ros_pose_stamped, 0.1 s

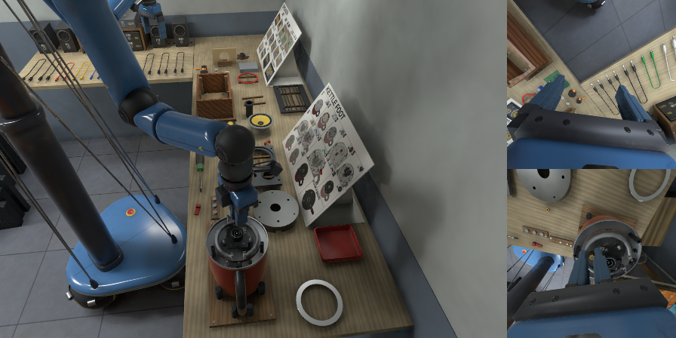R 132 -680 230, 0 0 -100, -21 -98 0, 14. L 520 309 271, 0 0 -100, -16 99 0, 94. Base. Camera -157 -1033 841, 49 51 -70, 72 -69 0
right_pose: {position: {x: 0.1324, y: -0.6803, z: 0.2296}, orientation: {x: -0.994, y: 0.105, z: 0.002, w: 0.001}}
right_gripper: {position: 0.0142}
left_pose: {position: {x: 0.5202, y: 0.3090, z: 0.2707}, orientation: {x: 0.080, y: -0.997, z: 0.000, w: 0.000}}
left_gripper: {position: 0.0940}
base: {forward: 0.0000, left: 0.0000, turn_left: 0.000}

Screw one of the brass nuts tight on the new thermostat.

right_pose: {position: {x: 0.1302, y: -0.6768, z: 0.2298}, orientation: {x: -0.991, y: -0.133, z: 0.002, w: 0.001}}
right_gripper: {position: 0.0162}
left_pose: {position: {x: 0.5203, y: 0.3088, z: 0.2707}, orientation: {x: 0.080, y: -0.997, z: 0.000, w: 0.000}}
base: {forward: 0.0000, left: -0.0001, turn_left: 0.000}
